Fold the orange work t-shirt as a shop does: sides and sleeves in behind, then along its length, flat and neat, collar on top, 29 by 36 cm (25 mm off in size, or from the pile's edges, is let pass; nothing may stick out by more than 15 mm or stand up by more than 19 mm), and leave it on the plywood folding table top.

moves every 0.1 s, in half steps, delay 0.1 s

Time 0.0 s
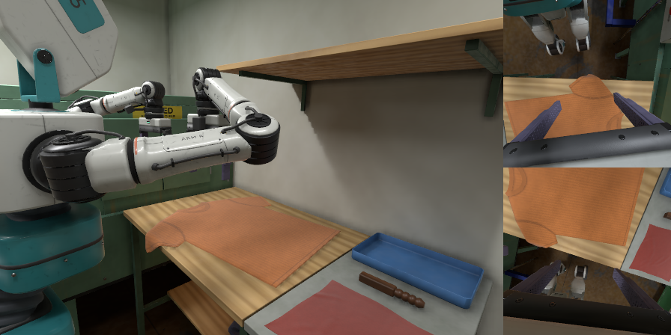C512 R464550441500600500579500438128e498515383 L410555487500600500421500562128e340508506

hold
R500494500 L500494500
R500482500e500482500 L500482500e500482500
R500466500e500464500 L500464500e500464500
R500454500e500456500 L500454500e500456500
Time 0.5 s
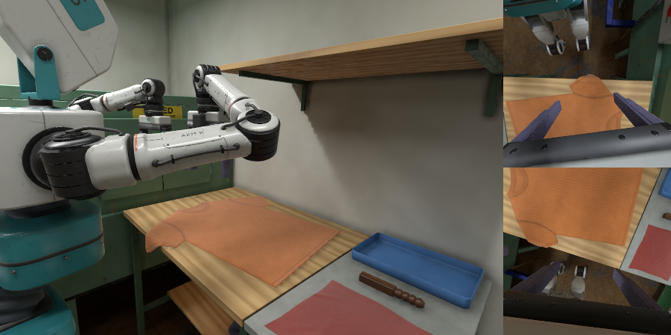C512 R464546442500600500579500438128e497513383 L410552487500600500421500562128e340506506

R500450500e498456501 L500452500e502456499
R500456500e498460501 L500458500e502460499
R500464500e500464500 L500462500e500464500
R500466500e502464499 L500466500e500464500
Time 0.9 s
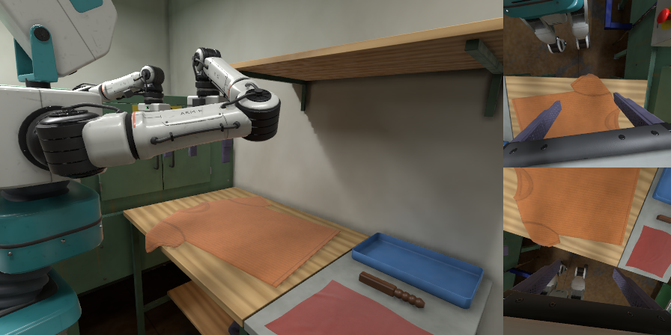C512 R464536441500600500579500438128e497504383 L410542487500600500421500562128e340497506

R500476500e502468496 L500476500e499468503
hold
hold
hold
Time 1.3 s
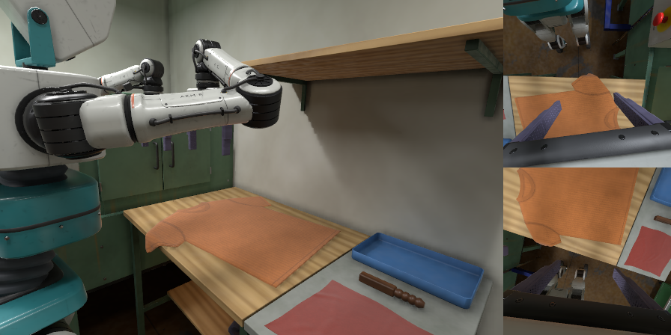C512 R464532441500600500579500438128e498498383 L410538487500600500421500562128e340490507

hold
hold
Le499492498
Le492472493
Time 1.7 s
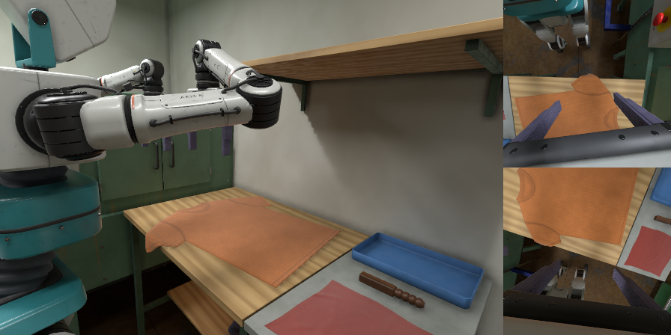C512 R464532441500600500579500438128e498498383 L410538487500600500421500562128e340491507

Le486454487
Le487452485
Le488454484
Le489452481
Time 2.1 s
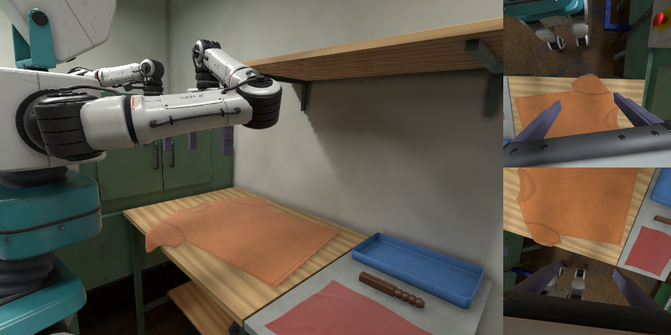C512 R464532441500600500579500438128e498498383 L410538487500600500421500562128e338482504

Le491454480
Le495464482
hold
hold
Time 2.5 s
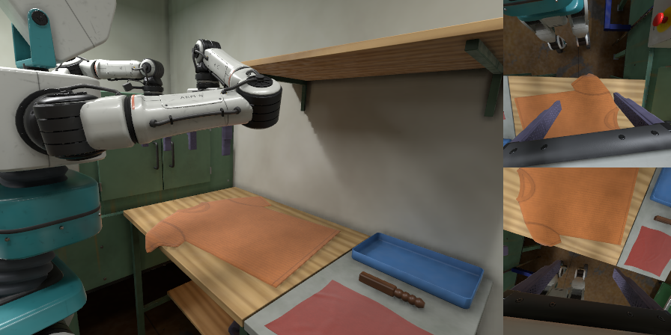C512 R464532441500600500579500438128e498498383 L410538487500600500421500562128e336473500

hold
R509510500500506500496e503496489 L499510507500494500496
R518522499500514500491e505488476 L499520514500486500491
R525530500500518500500e507488471 L499528519500484500500
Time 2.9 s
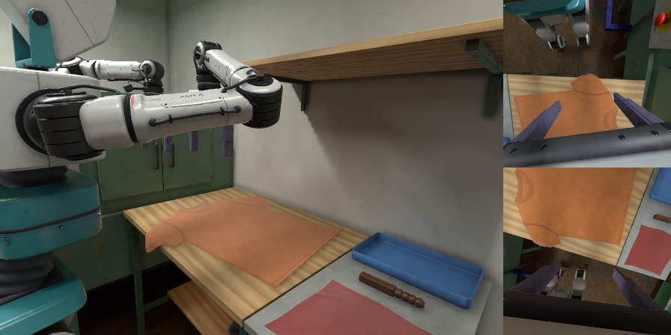C512 R466534441500600500576500436128e498497382 L410539488500600500419500559128e336473500

R527532499500518500487e507492471 L501530522500482500487
R530534499500520500500e507496471 L499532523500480500500
R531538498500522500495e504494475 L500536525500478500495
R534540499502524499500 L500538528500476500500
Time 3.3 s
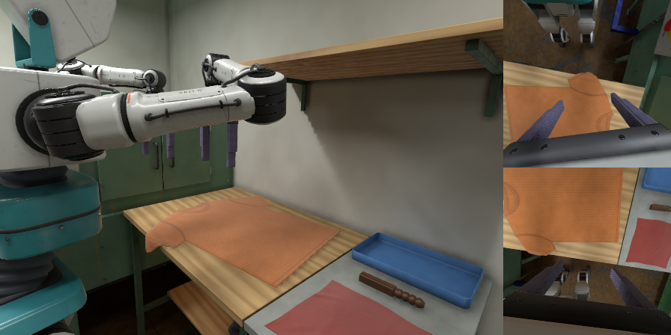C512 R471541441500600500568500426115e499496376 L410545493500600500412500548115e335475501

R535542501502526499495 L500540528500476500495
R537546500500526500500 L501542530502474499500
R540548498500528500496 L499544531502472499496
R540548498500528500500 L500546532500472500500
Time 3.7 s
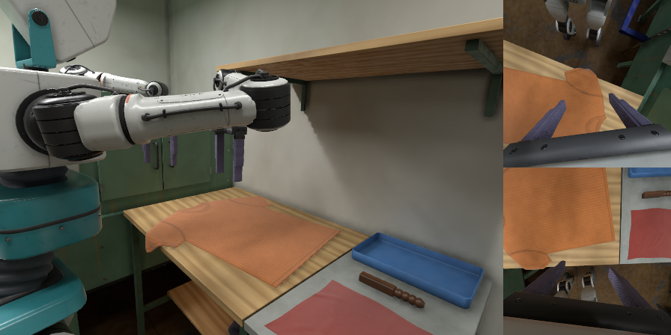C512 R479550441500600500552500414105e501498371 L410554499500600500405500530105e335479503

R543550499500528500495 L500546532500472500496e503514505
R543552499502530499500 L498548533500472500500e505512504
R543552499502532499496 L499548535502470499495
R545552498500532500500 L501550534502470499500
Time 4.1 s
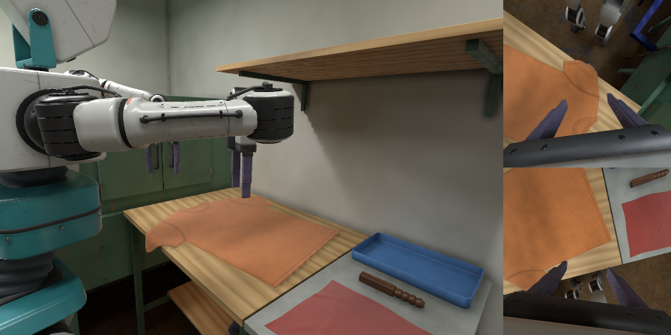C512 R488562441500600500531500405096e502503368 L410565506500600500400500508097e336483505

R541550500500528500500 L500546532500472500500
R525530500500518500500 L499528519500482500500
hold
R499500498 L498500501
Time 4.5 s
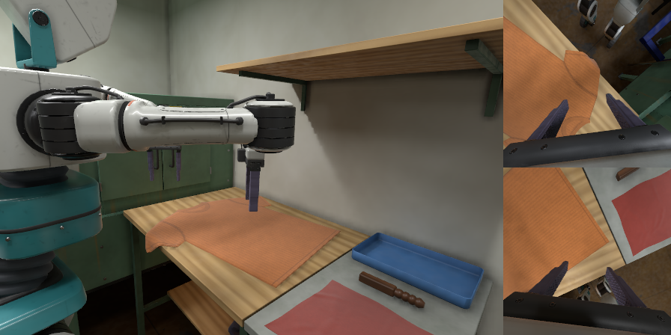C512 R497571441499600500511500401092e502508366 L410574513500600500401500488092e337488506

hold
R503504501500502500496 L501504502500498500496
R519524501501512497500 L502522515500488500500
R537546500501524497491 L501540530500476500491
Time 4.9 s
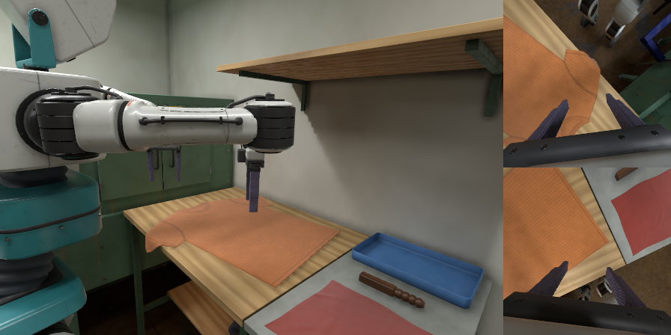C512 R497572441500600500509500400091e502508366 L409575513500600500401500486092e337488506

R546554499500530500500 L500550537500472500500
R546552499500532500495 L500550537502470499486
R543552499502530499500 L498548533502470499500
R540552498502530499496 L500546532500470500496
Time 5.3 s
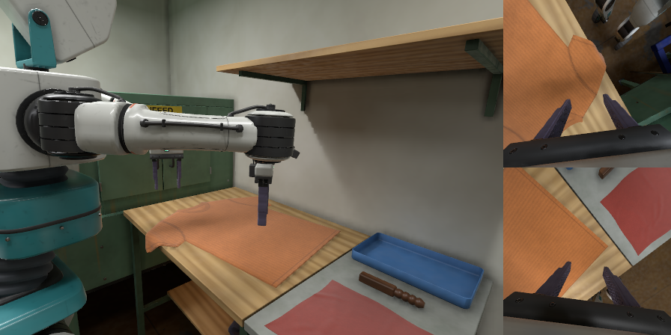C512 R507584441500600500486500401078e502512366 L409586521500600500406500465078e339493507

R543550499500530500500 L501546534500472500500
R541546500500528500495 L500546532502474499496
R537544500502526499500e499508510 L499542531502474499500
R537544500502524499496e498510513 L500540528502474499495
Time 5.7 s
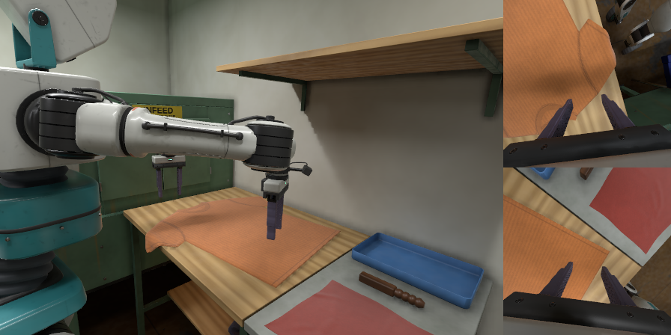C512 R516595441500600500464500407069e502517367 L409596528500600500416500446070e342500508

R536540498501524497500 L499538526500476500500
R531540498501524497496 L500536525500478500496
R530536499500522500500 L502534524502480499500
R528532500500518500495 L499530523502482499495
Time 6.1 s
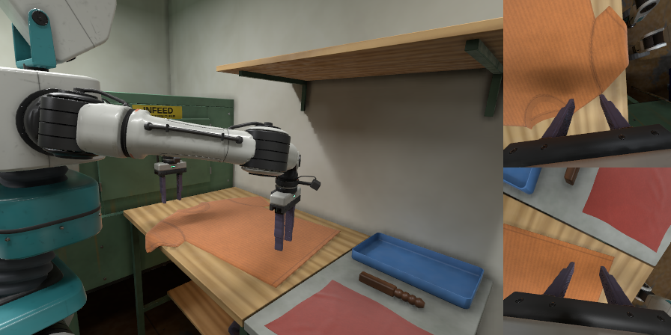C512 R524605440500600500447500415061e501520370 L409605534500600500428500431061e346505508

R525528500502516499500 L500526521500484500500
R521524500502514499500 L500524516500486500500
R512514500500508500500 L500514509502492499500
hold
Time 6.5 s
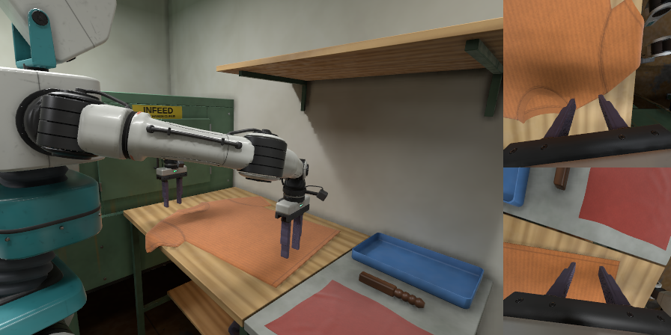C512 R529610440500600500438500422056e500523373 L409611538500600500436500423056e349510507

hold
L500498500500500500500
hold
R502510499 L500510500
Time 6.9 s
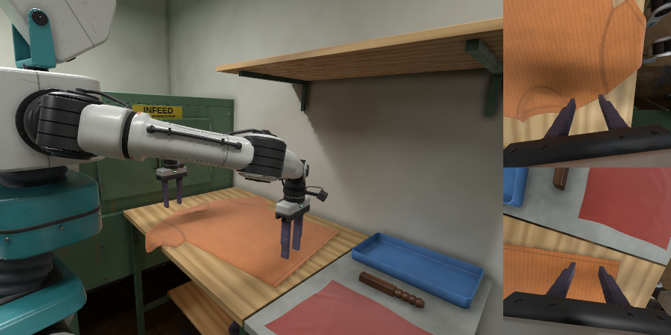C512 R529611440500600500437500422056e500523374 L409611538500600500437500423056e348511507

R502526499500502500500 L497526499500498500500e511510499
R499538498 L497536499
R500540500 L500538500
R500536500 L500536500
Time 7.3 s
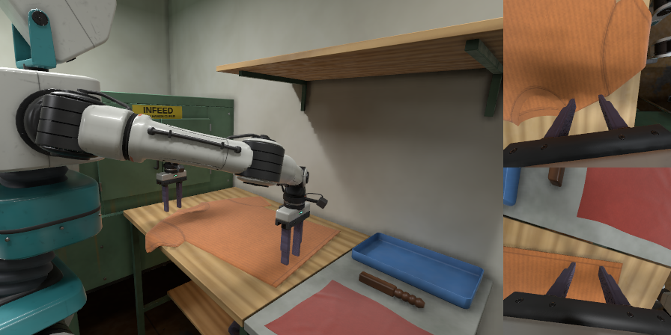C512 R529617440500600500437500423056e499526375 L409616538500600500437500422056e350513507

R500530500 L500530500
R500524500 L500526500
R500518500 L500520500
R500514500 L500514500
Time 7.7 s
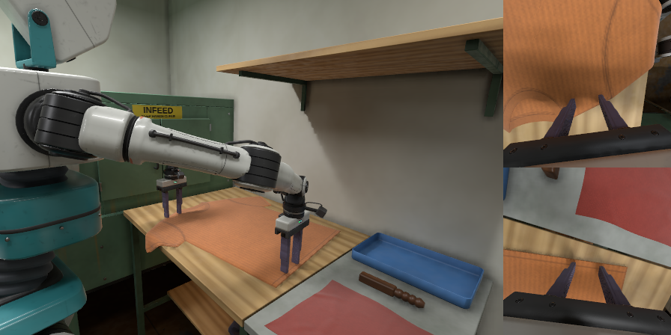C512 R529623440500600500437500423056e498529377 L408623538500600500437500422056e352518506

R500512500 L500510500
R500510500 L500508500
R500506500 L500506500
R500506500 L500506500
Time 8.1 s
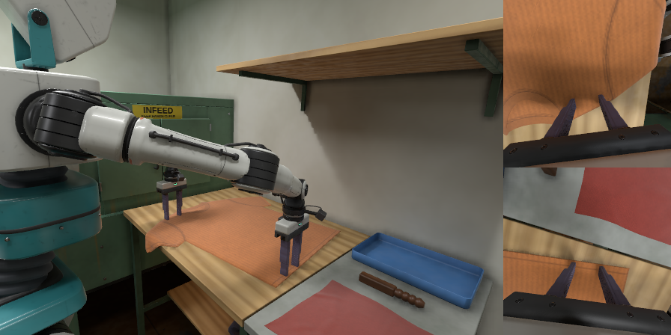C512 R529625440500600500437500423056e497530378 L408625538500600500437500422056e352519506

hold
hold
R500506500500500500496 L500504500498500501496
hold
R500506500500500500496 L500506500500500500496
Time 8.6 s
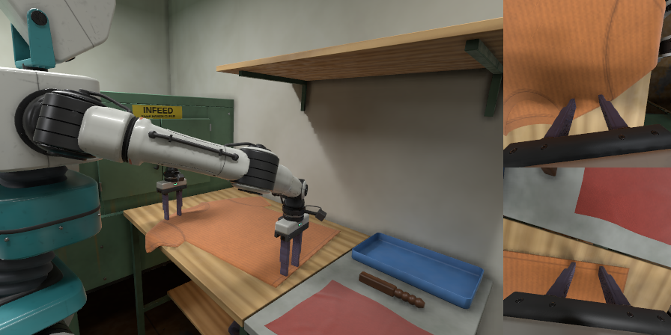C512 R529625440500600500437500423056e497530378 L408625538500600500437500422056e353520506

hold
R500506500500500500497 L499504498500500500497
hold
hold
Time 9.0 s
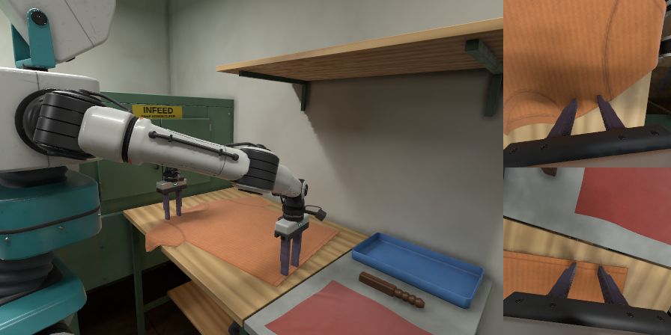C512 R529625440500600500437500423052e497530378 L409625538501600500437501422049e352520506

hold
R500506500500500500497 L500506500498500501497
hold
hold
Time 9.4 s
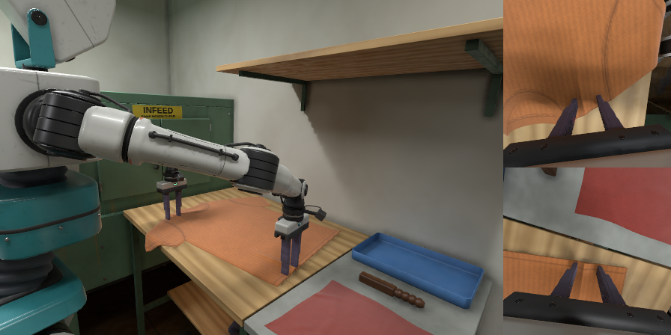C512 R529625440500600500437500423047e497530378 L409625538501600500437500422046e352520506

hold
R500506500500500500496 L499504498500500500496
hold
R500506500500500500497
hold
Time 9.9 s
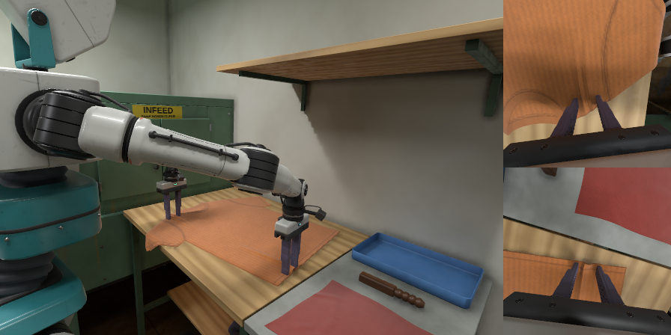C512 R529625440500600500437500423043e497530378 L409625538501600500437501422042e352520506

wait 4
R499506498500500500505
hold
hold
hold
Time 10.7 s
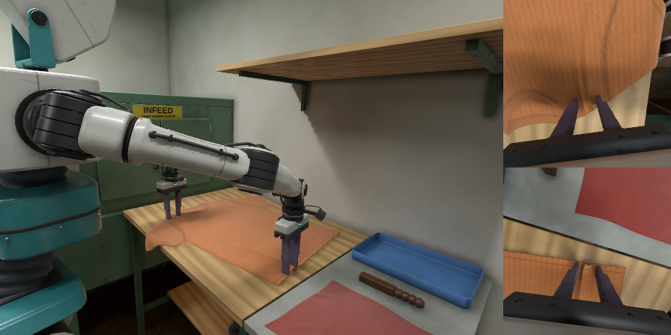C512 R529625440501600500437501423040e497530378 L409625538501600500437501422042e352520506

R502506499500500500497
hold
hold
hold
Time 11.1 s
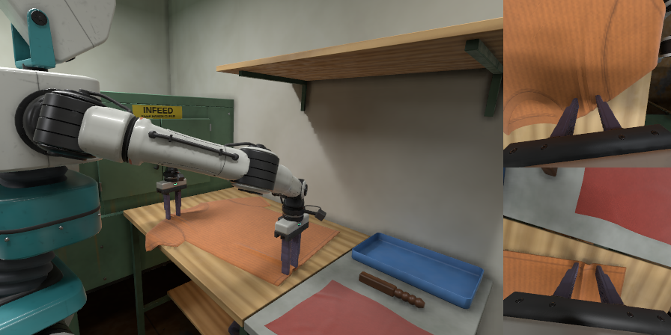C512 R529625440501600500437501423042e497530378 L409625538501600500437501422042e352520506

R499506498
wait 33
R500506500500500500496 L497506499499500503495
hold
hold
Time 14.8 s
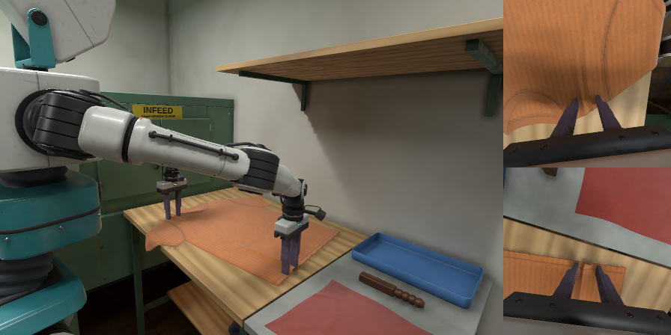C512 R529625440501600500437501423042e497530377 L409625538500600500437500422042e353520506

hold
hold
R501506497500500500497
hold
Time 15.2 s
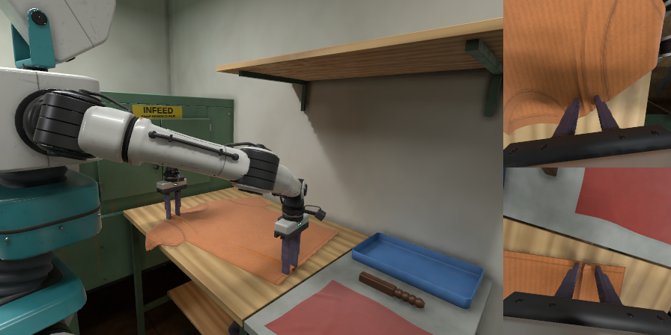C512 R529625440501600500437501423035e497530378 L409625538500600500437500422038e353520506

hold
R501506497500500500497 L498504501500500500495
hold
hold
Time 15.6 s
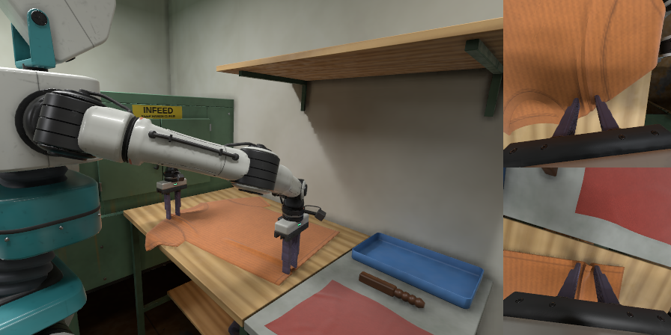C512 R529625440501600501437501423033e497530377 L409625538501600500437500422038e352520506

hold
hold
hold
R502506499498500501496 L499506498498500501496
hold
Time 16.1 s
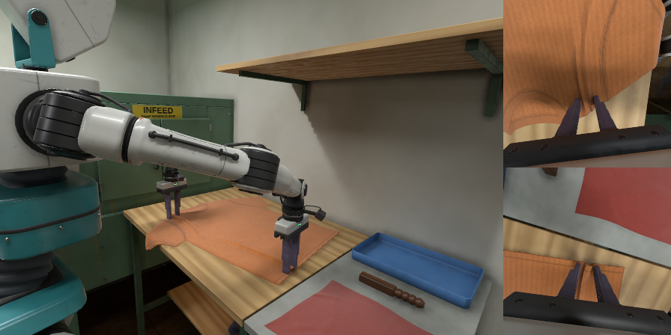C512 R529625440501600501437501423033e497530377 L409625538501600500437500422033e352520506

L497504499501500502497
R499506498
R499506498500500500497
hold
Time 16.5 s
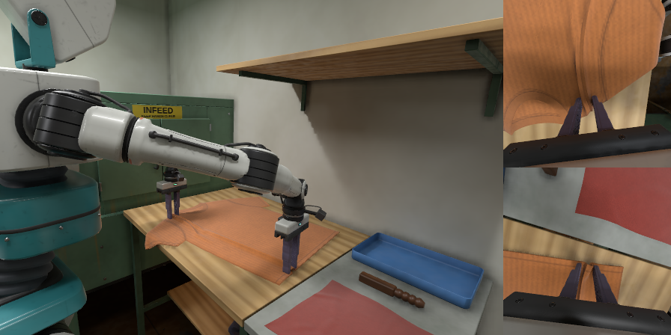C512 R529625440500600500437500423029e497530378 L409625538500600500437501422026e352520506

R501506497500500500497 L500506500498500501497
hold
hold
hold
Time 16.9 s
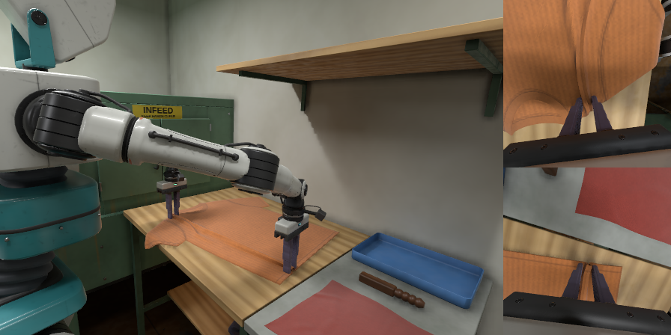C512 R529625440501600501437501423023e497530377 L409625538500600500437500422023e353520506

R501506497500500500496 L497504499500500500496
hold
R502506499498500501497 L497506499500500500497
hold
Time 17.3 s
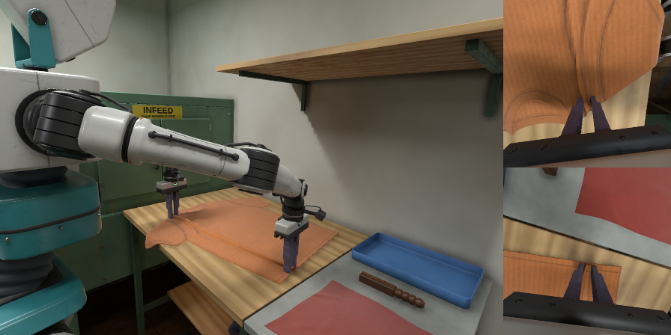C512 R529625440501600501437501422020e497530377 L409625538501600500437500422019e352520506

R499506498500500500497 L498504501499500503497
hold
hold
hold
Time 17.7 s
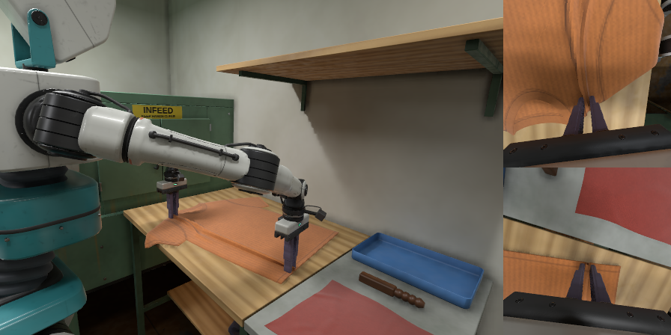C512 R529625440500600501437501422014e497530377 L409625538500600500437500423014e353520506

R501506497500500500496 L499506498500498500496
hold
R499506498498500501497 L497506499500500500497
hold
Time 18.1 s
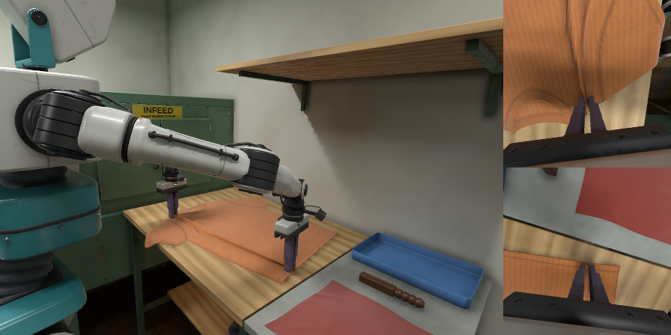C512 R529625440501600501437501422007e497530377 L409625538501600500437501422007e352520506

R501506497500500500497
hold
hold
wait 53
R499496498 L498494501
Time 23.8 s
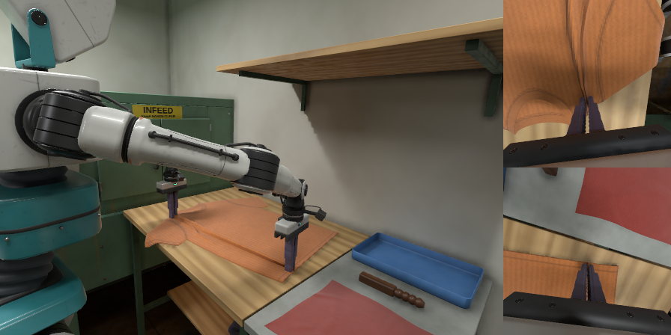C512 R529625440501600501437501422004e497530377 L409625538501600500437501422007e352520506

R499484498 L497482499
R502470499 L500470500
R502462499 L500462500
R499460498 L500458500
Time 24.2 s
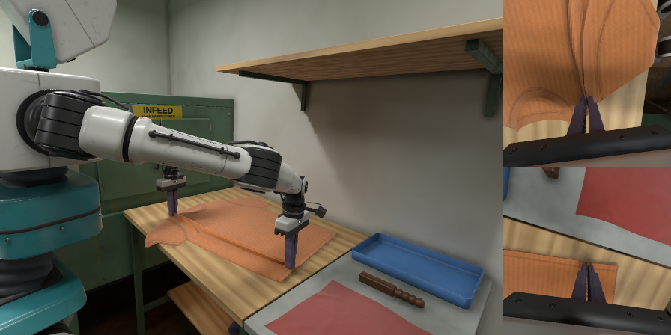C512 R529621440501600501437501422004e498529376 L409621538500600500437500422007e351517506

R500456500 L498456501
R500454500 L500454500
R500452500 L500452500
R499452498 L500452500
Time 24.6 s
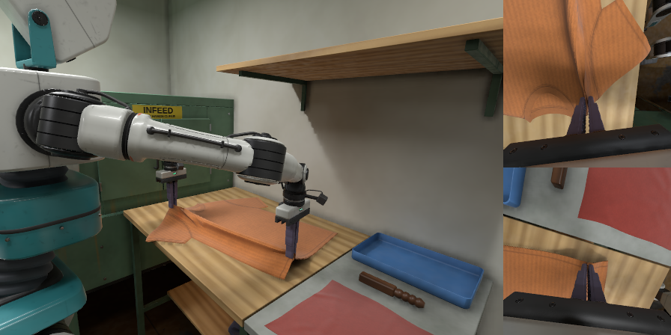C512 R529612440501600501437501422004e500524373 L409612538501600500437501422007e348511507

R500452500 L498454501
R500454500 L500454500e498472501
R500456500 L500456500e495470498
R500458500 L499460498
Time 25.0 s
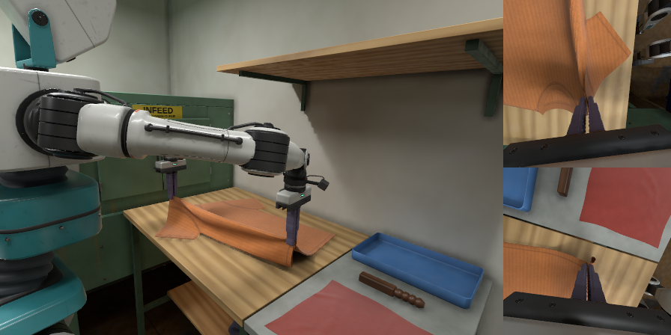C512 R529601440501600501437501422004e501519371 L409601538501600500437500422007e346504508

R499464498 L497464499498500501500
R500468500 L501466502
R500474500 L500474500
R500486500 L500486500
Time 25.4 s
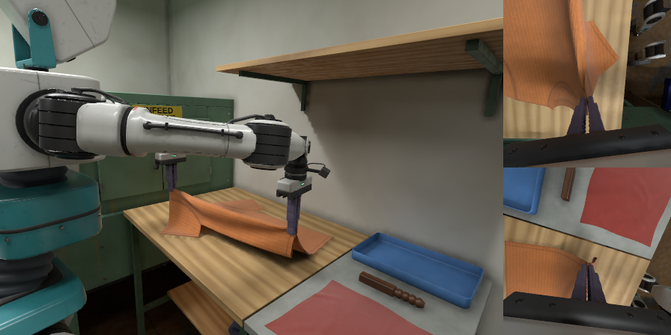C512 R529593440501600501437501423004e501516370 L408593538501600500437500422007e344500508

R500496500
L500500500
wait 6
R500498500 L498498501
R499490498 L497490499
